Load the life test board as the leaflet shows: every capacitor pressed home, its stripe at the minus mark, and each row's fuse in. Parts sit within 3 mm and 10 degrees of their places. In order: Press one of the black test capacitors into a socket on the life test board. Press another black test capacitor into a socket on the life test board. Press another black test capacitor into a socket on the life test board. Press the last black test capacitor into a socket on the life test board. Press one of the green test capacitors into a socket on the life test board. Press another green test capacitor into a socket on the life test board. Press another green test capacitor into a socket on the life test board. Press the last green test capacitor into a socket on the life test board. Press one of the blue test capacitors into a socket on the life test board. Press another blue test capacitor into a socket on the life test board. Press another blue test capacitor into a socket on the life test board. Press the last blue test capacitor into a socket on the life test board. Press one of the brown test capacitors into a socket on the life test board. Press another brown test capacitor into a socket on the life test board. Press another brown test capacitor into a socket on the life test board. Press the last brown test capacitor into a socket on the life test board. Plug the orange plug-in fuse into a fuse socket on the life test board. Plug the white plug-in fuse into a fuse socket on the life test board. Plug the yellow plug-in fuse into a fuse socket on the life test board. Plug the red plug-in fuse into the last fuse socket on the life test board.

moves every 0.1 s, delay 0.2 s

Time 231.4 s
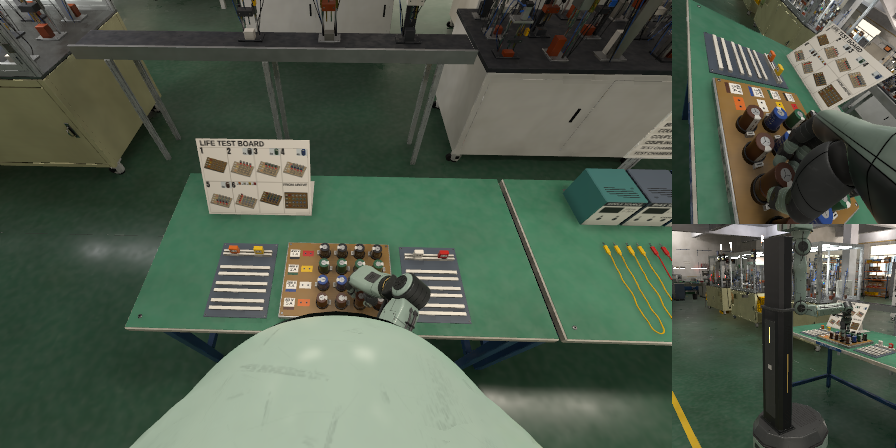C555 R518721335501600499433501574026t520534648i531578650m508578649r486552568e498664242 E500555

R500501499
R501502499500503500500
R501503499
R500504500500502500500
R500505500
R500505500
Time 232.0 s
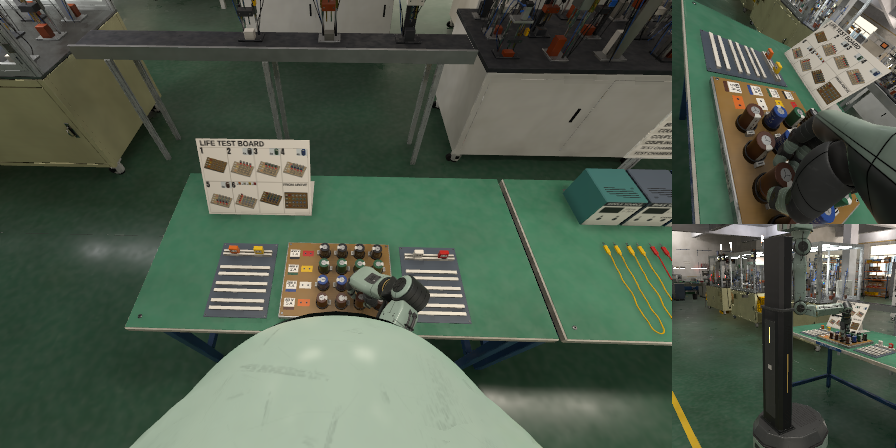C555 R518722334501600499435501576026t520534648i531578650m508578649r486552568e498664241 E500555

R500505500
R500506500
R500506500
R500506500
R500508499
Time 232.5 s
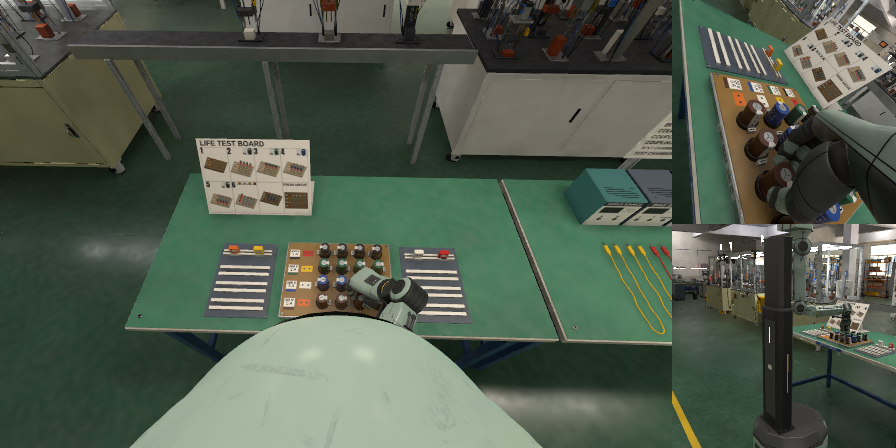C555 R518725335501600499435501576026t520534648i531578650m508578649r486552568e498664241 E500555

R501509499
R501510499
R500500500500500500500
hold
hold
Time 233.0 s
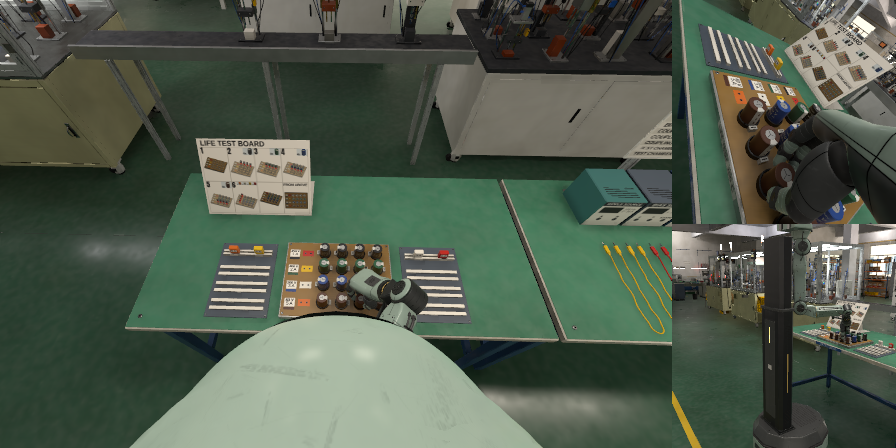C555 R518726335500600500435501576026t520533648i531578650m508578649r486552568e498664242 E500555

hold
hold
hold
Rt502527491i497486496m499487495
Rt501513497i499493498m499494498
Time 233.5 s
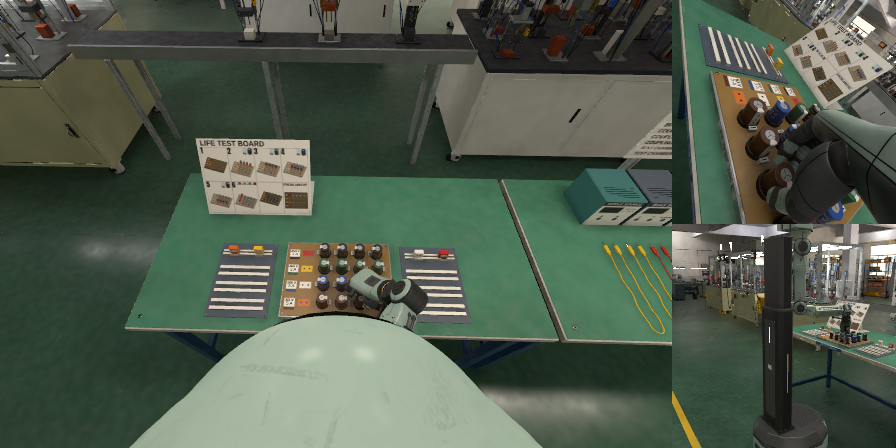C555 R518726335500600500435501576027t520533648i531578650m508578649r486552568e498664241 E500555

R501501499t500499500i501500500m501500500
Ri500501500m501500500
Rt500499500m501500500
Ri499500500m500501500
Rt500499500i500501500
Rt500495500i500505500m500505500r500499501
Rt500493500i499507500m499508500r500498505
Rt500495500i499506500m499508500r500497508
Ri499503500m500503500r500497508
Rr500499506
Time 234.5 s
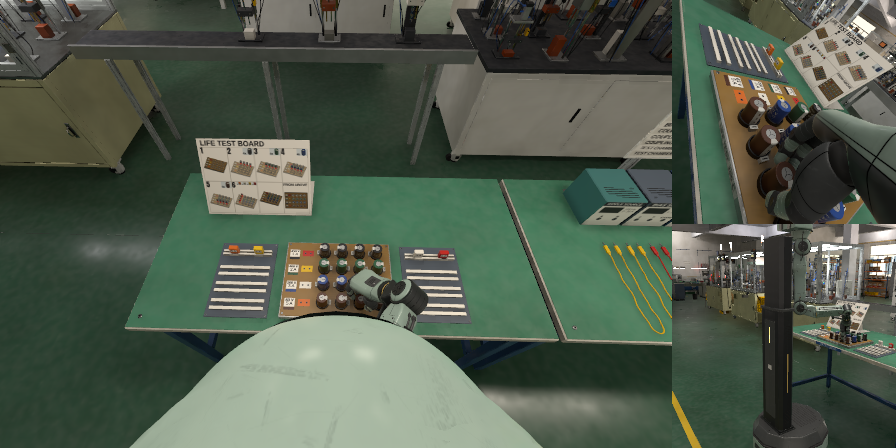C555 R518727334500600499435501576041t520526648i531586650m508587649r487550571e498664241 E500555

Ri500499500m500498500r500500504
hold
Rt499500501
Rr500500501
R500497500
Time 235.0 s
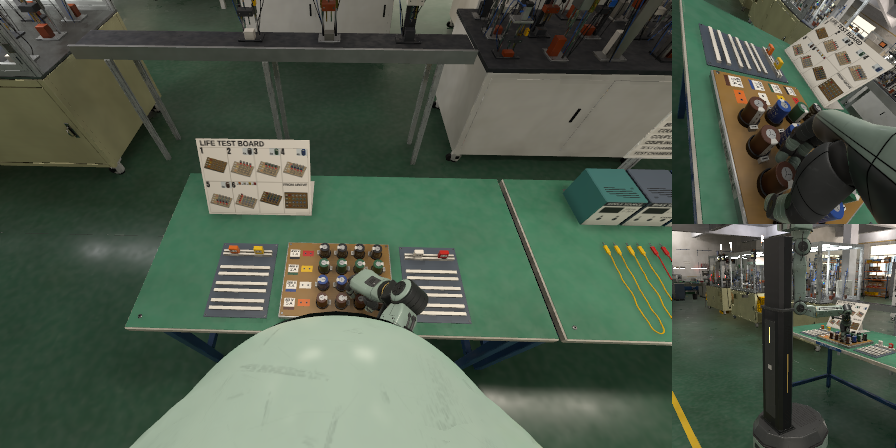C555 R518726334501600500435501576043t520525649i531587650m508587649r487549579e498664241 E500555

R500493500
R499486500
R498480500
R491477504500501500500
R479479510500503500500
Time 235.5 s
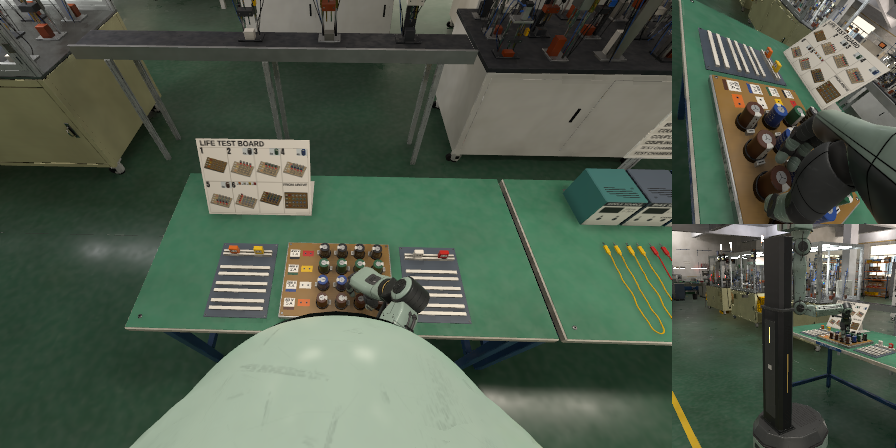C555 R517719335501600500436501577043t519525649i531587650m508587649r487549580e498664241 E500555

R467486516499506500500
R458494519500508500500
R454499520501508501500
R455501520501508501500t500502499
R456501520501508501500t500505499i500496500m500497500
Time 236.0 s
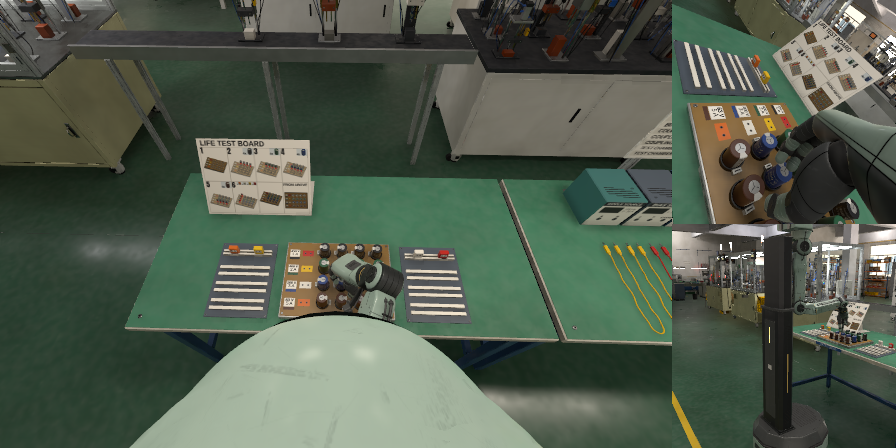C555 R499714343501600499445502583043t519525649i531587650m508587649r487549580e498664238 E500555

R454500520501508501500t500506500i500495500m500496500
R454500519501509501500t500504500i500495500m500496500
R454500519501509501500i500498500m500499500
R454500519501508501500t501511498i499494499m500495499r500500497
R455500520500508501500t501500500i500499500m500500501r500499500
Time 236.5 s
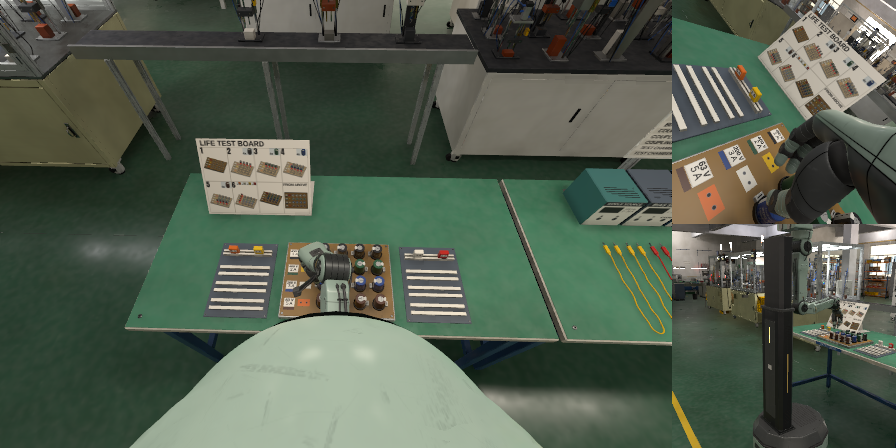C555 R474714354501600499459502591032t519531649i531581650m508583649r487549580e499664243 E500555

R456500520500508501500t500506499i500497499m500497499r500500499
R456500520501508500500t499495501i501503501m500501501r500500502
R455500519501508500500i500502500
R455500518501508501500r500500501
R455499519501508501500
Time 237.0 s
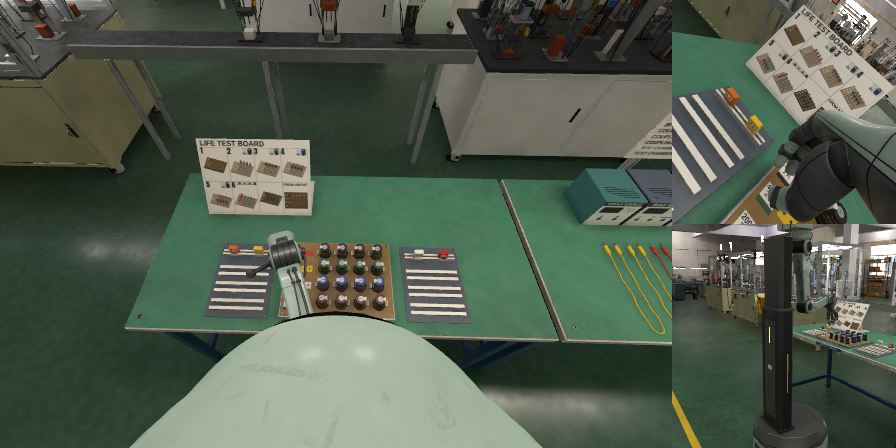C555 R449714364501600499474502597029t519533648i531580650m508581650r487548580e493663257 E500555

R455499520500508500500
R455500520500508500500
R455500520501508501500
R457499519501508501500
R461499517500507500500
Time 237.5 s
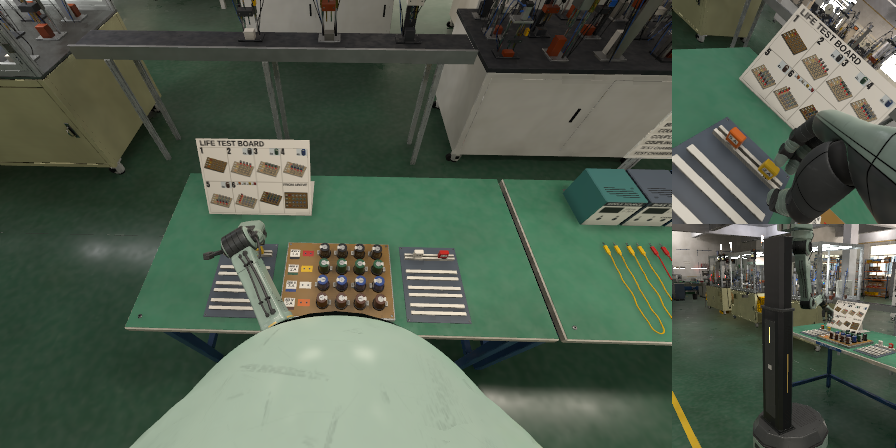C555 R424714375500600499490501599031t519532649i530581650m508582650r487548580e479657273 E500555

R467503515500506500500
R475510513501505500500
R483514509501503501500
R489515505501502501500
R494513503
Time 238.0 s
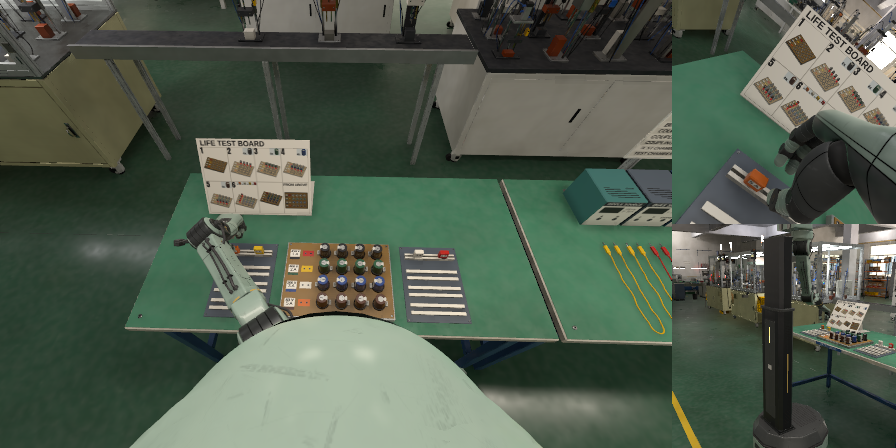C555 R407718383500600499501501600031t519532649i530581650m508582650r487548580e465647286 E500555

R496508502
R497505501
R499502501500500500500
R500500500
hold
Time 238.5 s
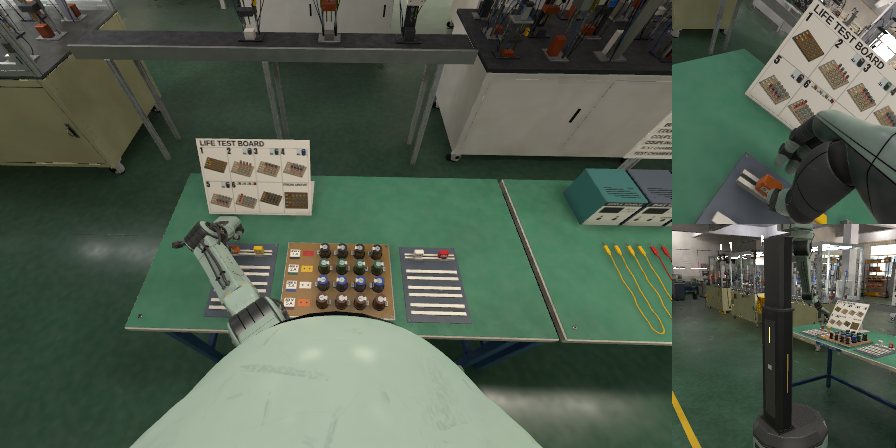C555 R405723384500600499502501600031t519532649i530581650m508582650r487548580e462645289 E500555

hold
hold
R501503500500501500500
R501506500500502500500
R500508501
R500511501
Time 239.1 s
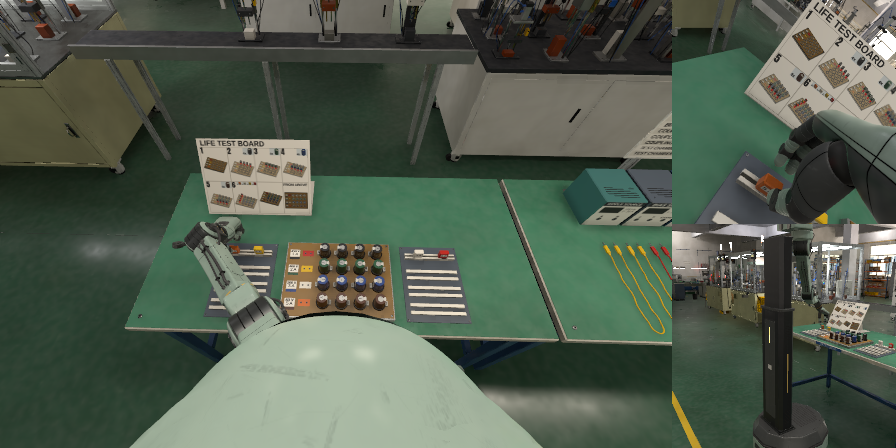C555 R405724384500600499503501600031t519532649i530581650m508582650r487548580e461645289 E500555

R500511500
R500510499
R500508499
R500507500
R500505500
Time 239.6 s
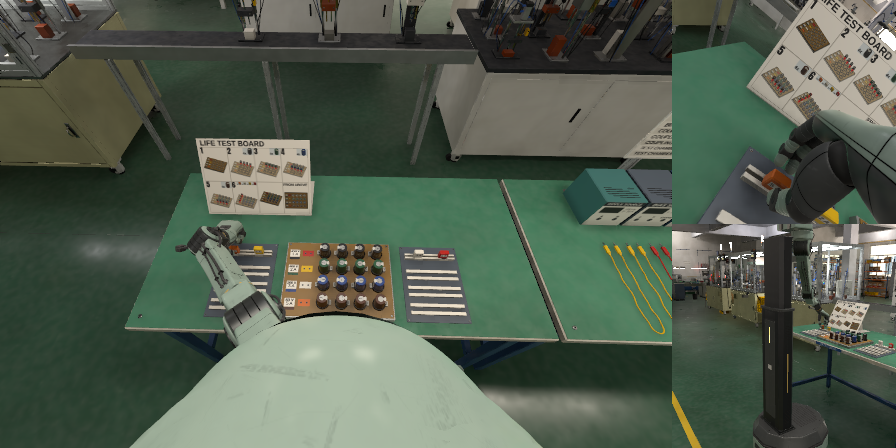C555 R405729384500600499503501600031t519532649i530581650m508582650r487548580e460643291 E500555

R501503500
R501502500
hold
hold
Rt500502500m500498499
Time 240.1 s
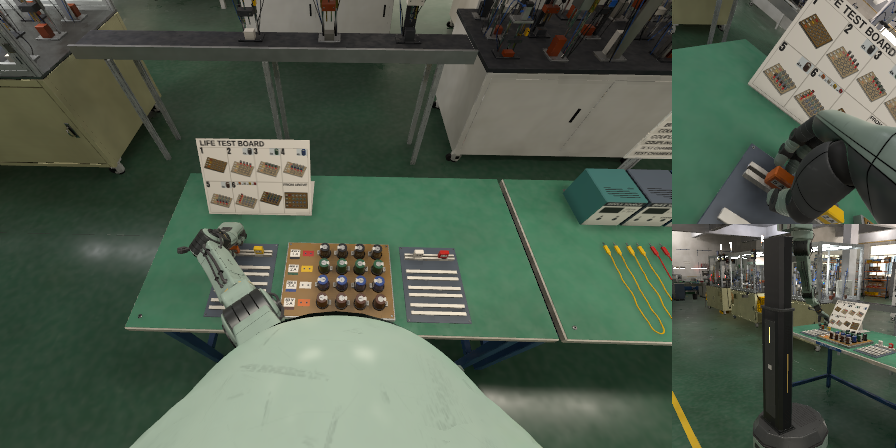C555 R405731384500600499503501600031t519532649i530581650m508582650r487548580e459642292 E500555

Rt500505500i500496500m500494499
Rt500505500m500495500
Rt500505500m500496500
Rt500504500i500496500m500496500
Rt500504500m500495500
Rt500504500i500496500
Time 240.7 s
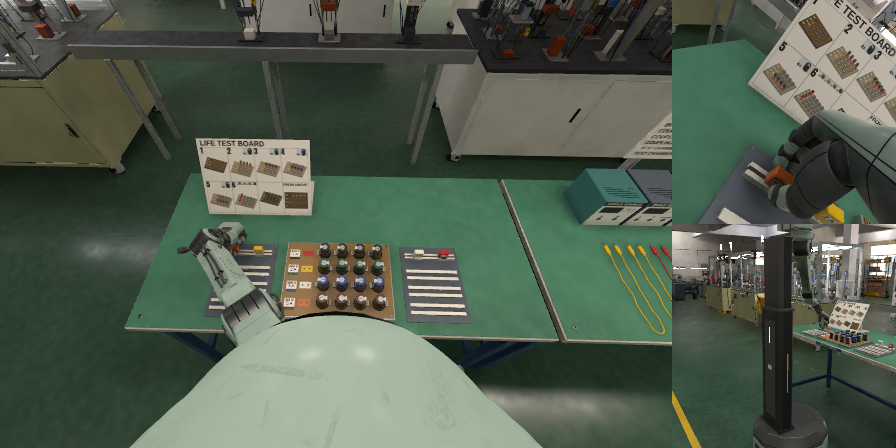C555 R405731384500600499503501600019t519538649i530576650m508575650r487548580e459642291 E500555

Rt500504500i500496500m500495500
Rt500499500i500496500m500501500
R500500500t500505499i500499500m500498499
Rt502517494i499494497m500493496r500500497
Rt503528489i498490496m499487494r500500496
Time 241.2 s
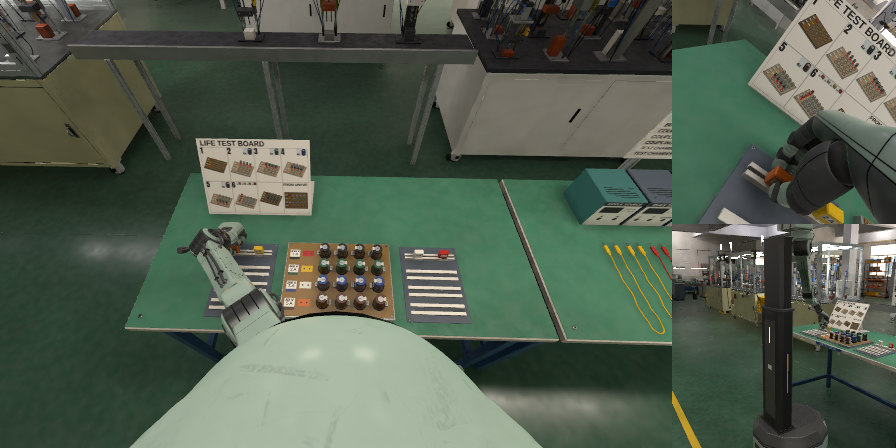C555 R405731384500600499503501600014t519539649i531572650m508572650r487548580e459642292 E500555

Rt504530488i498487495m499485493
R500499500t503528489i498486495r500500496
R500495500t503527489
R500491500r500500497
R501486499r500501497
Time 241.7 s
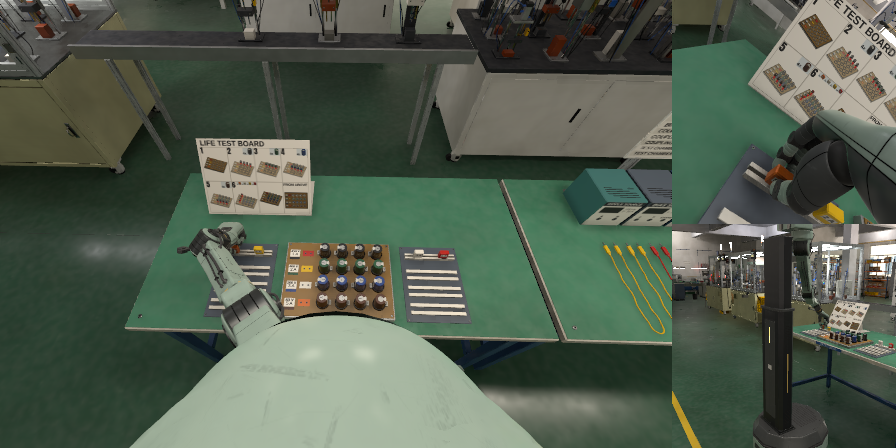C555 R405730384500600499503501600010t520543648i531572649m509572649r487548574e459642291 E500555

R503481498
R510479493r500501497
R518481486
R526488480r500501497
R532496477
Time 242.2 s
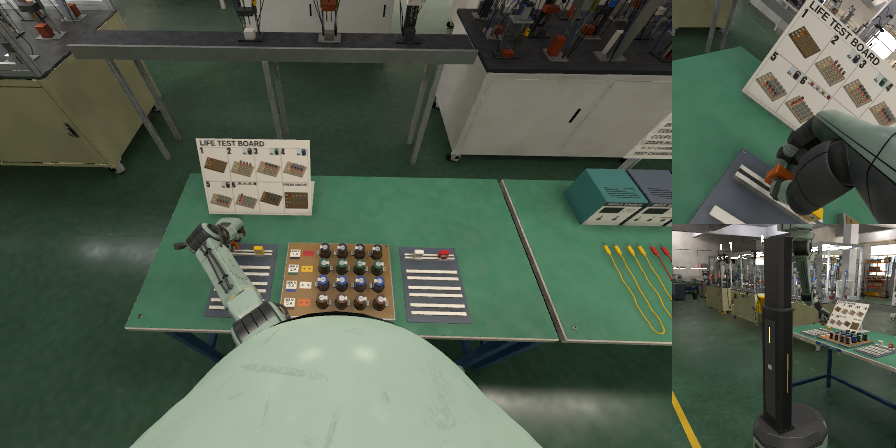C555 R409720381500600499503501600010t520543648i531572649m509572649r486550570e466649284 E500555

R536501475
R537502475r500501499
R537502474
R536501473
R536501472
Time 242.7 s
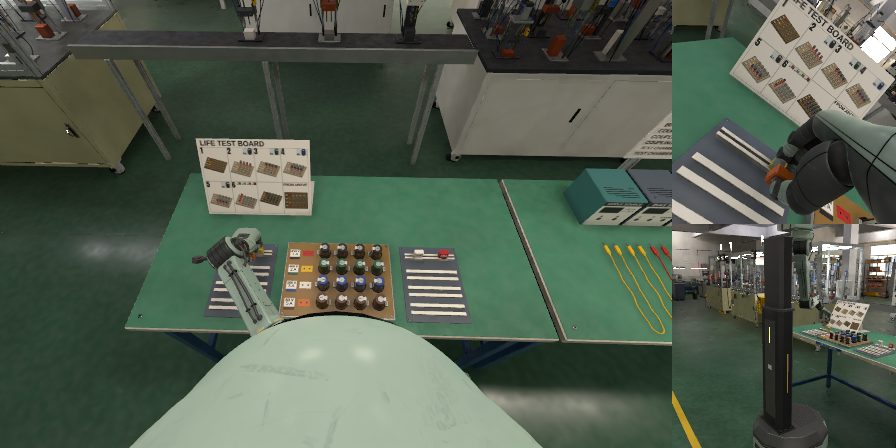C555 R428719367500600500503500600010t520543648i531572649m509572649r486551567e482660266 E500555

R537500472
R537500473499499500500
R537500474
R537501474
R536501475500500499500
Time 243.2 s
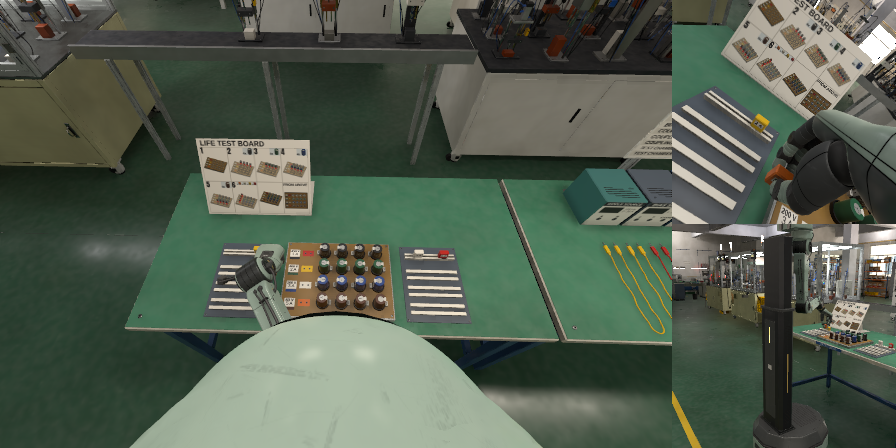C555 R449719352499600499502501600010t520543648i531572649m509572649r486551567e496664247 E500555

R533500476
R529499478
R526502481
R522505483
R516509488
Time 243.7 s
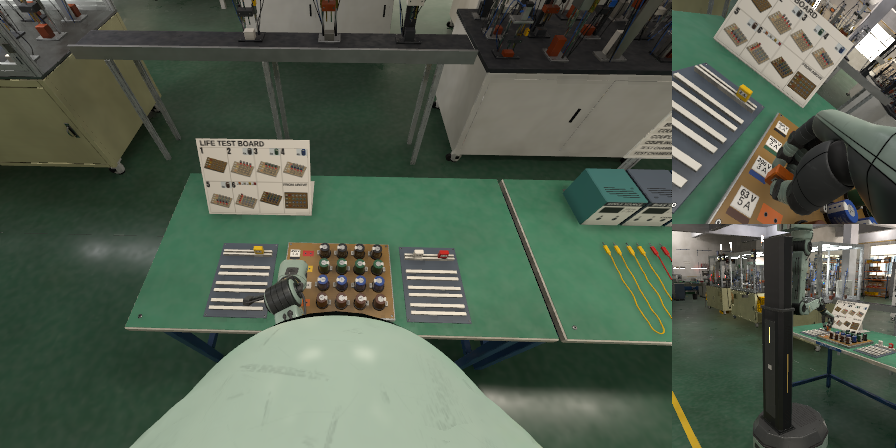C555 R466719340500600499502501600010t520543648i531572649m509572649r486551567e504663230 E500555

R510512492
R505511496
R502508499
R500505500
hold
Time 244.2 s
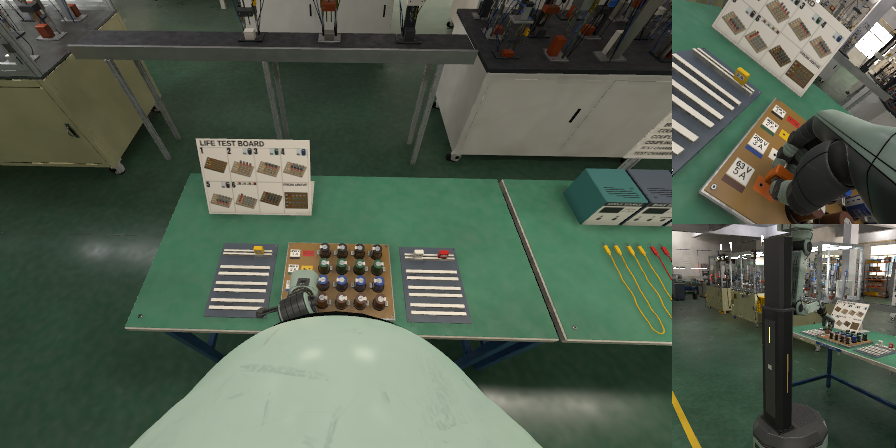C555 R472724336500600499502501600010t520543648i531572649m509572649r486551567e505662225 E500555

hold
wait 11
R500498501
R500495502
R500494503
R500494503
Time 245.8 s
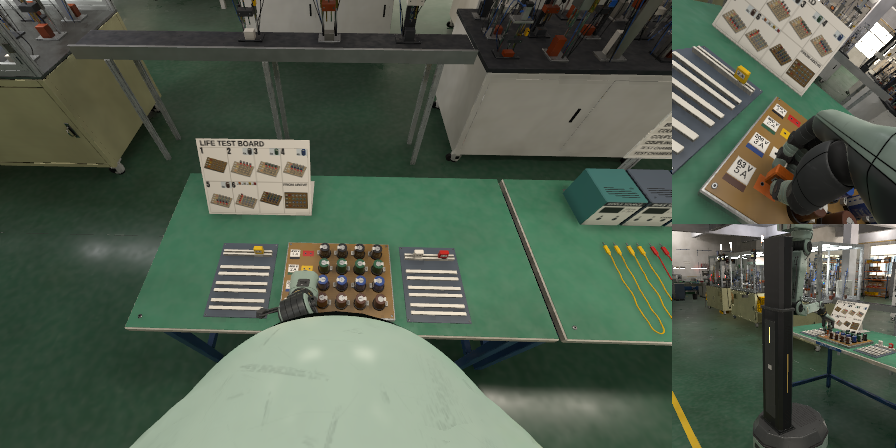C555 R471724336500600499502501600010t520543648i531572649m509572649r486551567e505662225 E500555

hold
hold
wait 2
R500499500
Re500504499
Re500507499
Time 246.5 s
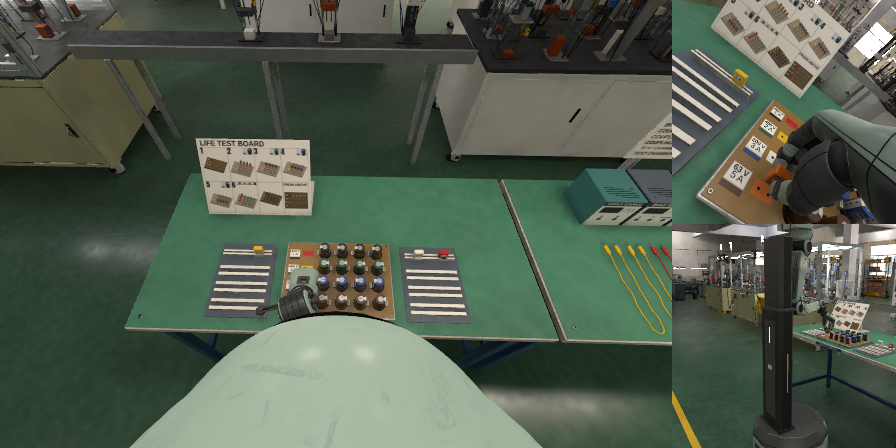C555 R471722337500600499502501600010t520543648i531572649m509572649r486551567e505662226 E500555

Re500509499
Re500510500
Re500512500
Re500514500
Re500516501
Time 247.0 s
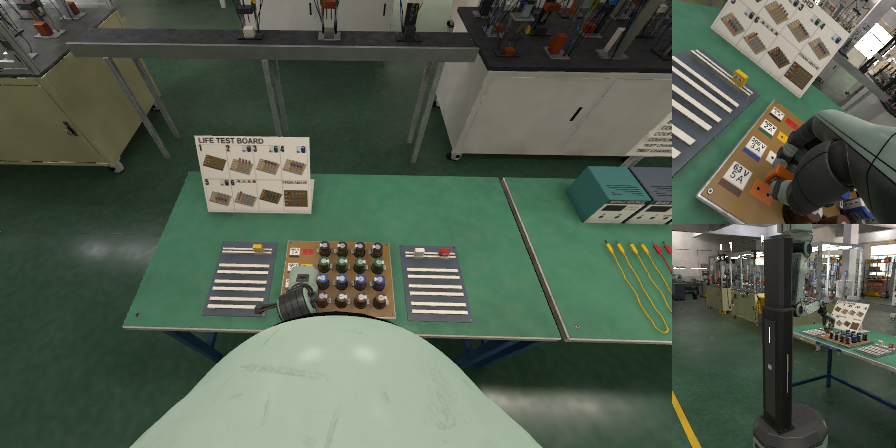C555 R471718337500600499502501600010t520543648i531572649m509572649r486551567e505663225 E500555

Re500517501
Re499518502
Re499519502
Re499520503
Re499521504
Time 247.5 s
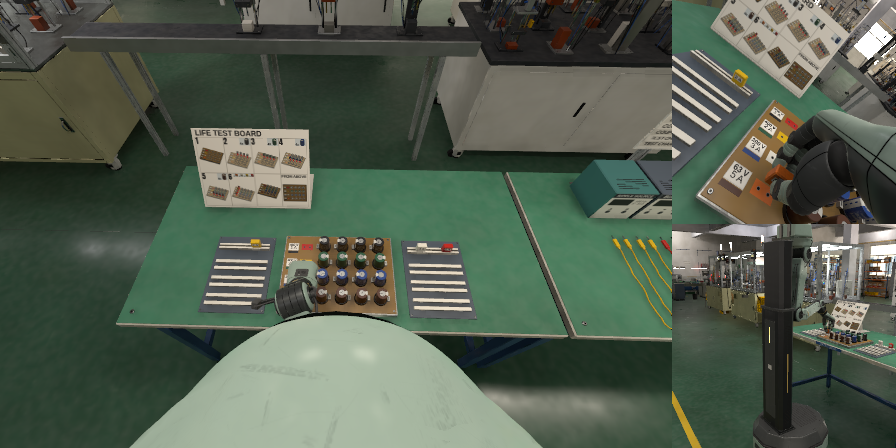C555 R471708337500600499502501600010t520543648i531572649m509572649r486551567e505662226 E500555

Re498521504
Re498521505
Re498521505
Re498521506
Re498521507
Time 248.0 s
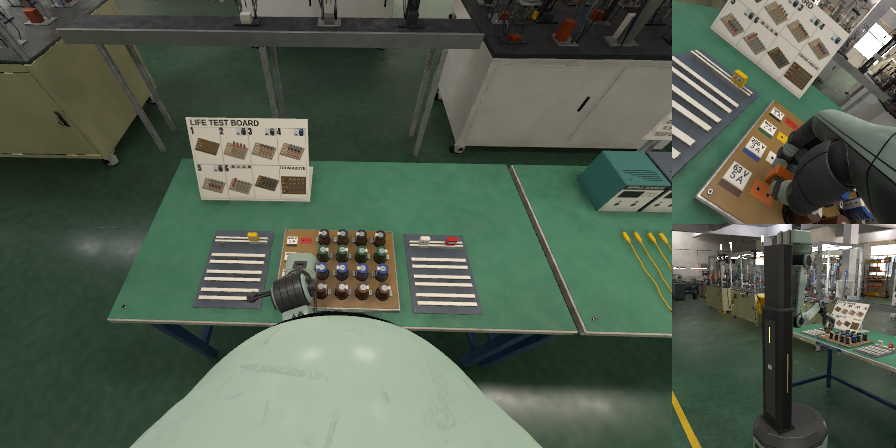C555 R472696337500600499502501600010t520543648i531572649m509572649r486551567e504663228 E500555

Re497521508
Re497521508
Re497521508
Re497521509
Re496521510
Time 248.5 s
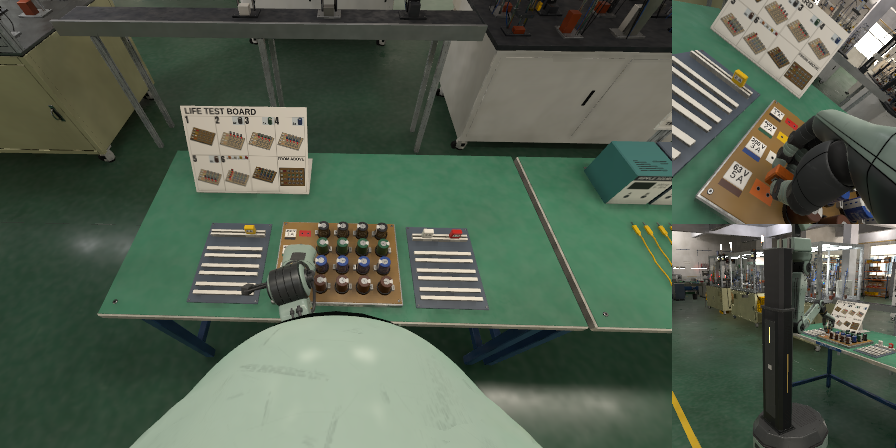C555 R471687337500600499502501600010t520543648i531572649m509572649r486551567e502664232 E500555

Re496521511
Rt502526490i498486495e496521512
Re496519511
Re497515509
Re497512508
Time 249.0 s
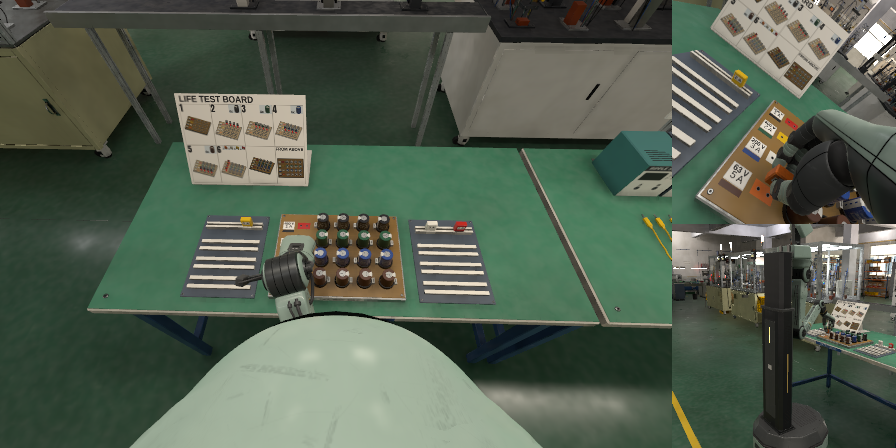C555 R471676337500600500502500600010t520543648i531572649m509571649r486551567e500665238 E500555

R500501500e498509506
Re499507504
hold
Re499503502
hold
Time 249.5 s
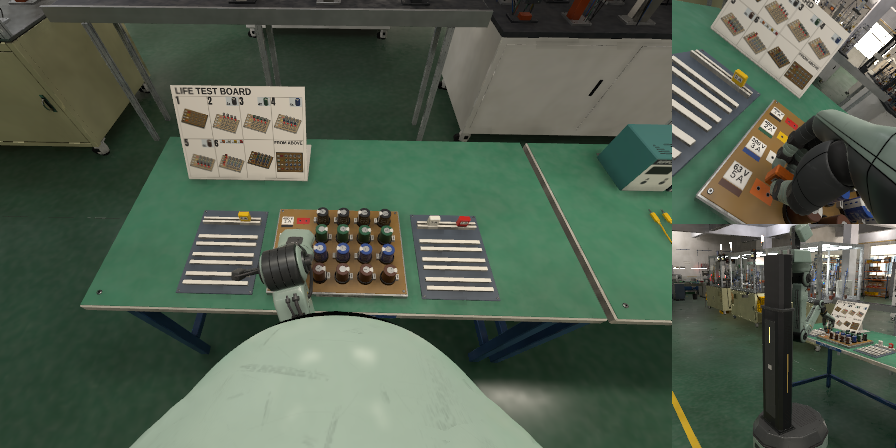C555 R471670337500600499502501600010t520543648i531572649m509571649r486551567e499664241 E500555

hold
hold
R500503498501499500500
R500505497502498501500
R500505497503498501500
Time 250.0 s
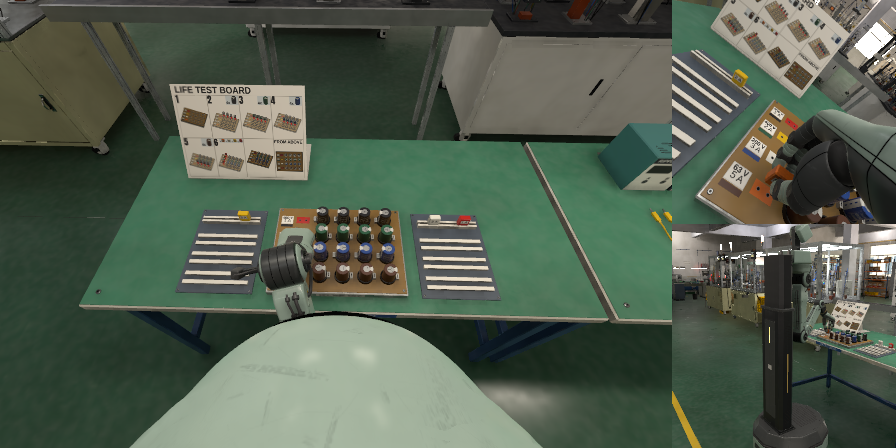C555 R471670337500600499502501600010t520543648i531572649m509571649r486551567e500664240 E500555

R501506497503499500500
R500506497502499500500
R500505497502499501500
hold
hold
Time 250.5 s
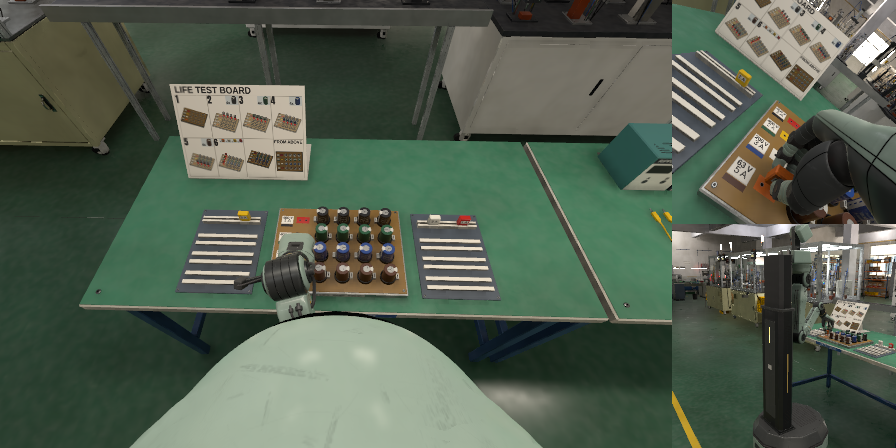C555 R471673335499600504499496600010t520543648i531572649m509571649r486551567e502663233 E500555

hold
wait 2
R500501499
R500503500500499500500
R500504500
R500504500
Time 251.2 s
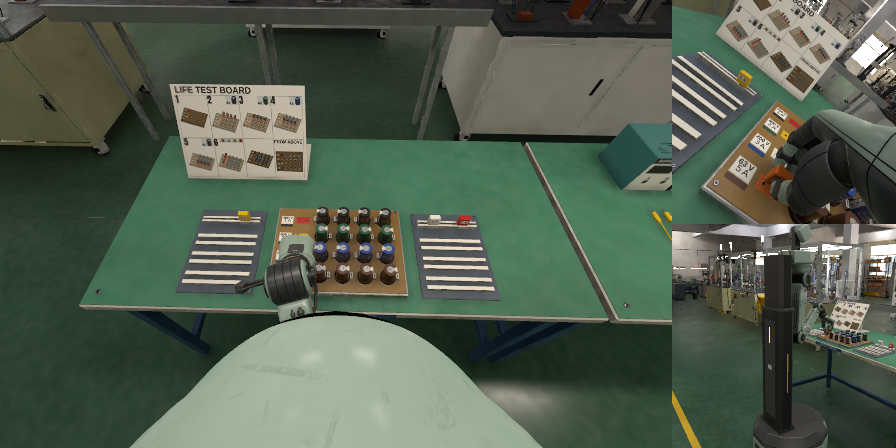C555 R471674335498600505499495600010t520543648i531572649m509571649r486551567e502663233 E500555

R500504500
R500504501
R500504500
R500505500
R500506500
